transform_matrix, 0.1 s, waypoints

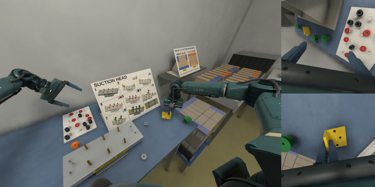R 466 -374 889, 0 0 -100, 55 84 0, 5. L 661 188 1027, 17 -62 -76, -20 74 -64, 110. Base. Head -20 34. Camera 113 -31 1356, 77 -28 -57, -34 -94 0
right matrix: -0.838 0.545 0.001 0.466 0.545 0.838 -0.002 -0.374 -0.002 -0.001 -1.000 0.889; gripper: 0.005
left matrix: -0.966 -0.199 0.166 0.661 -0.259 0.739 -0.622 0.188 0.002 -0.644 -0.765 1.027; gripper: 0.110
base: 0.000 0.000 0.000
head: -0.352 0.601

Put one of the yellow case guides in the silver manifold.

right matrix: -0.843 0.538 0.000 0.464 0.538 0.843 -0.003 -0.365 -0.002 -0.002 -1.000 0.922; gripper: 0.000
left matrix: -0.966 -0.199 0.166 0.661 -0.259 0.738 -0.623 0.188 0.001 -0.644 -0.765 1.028
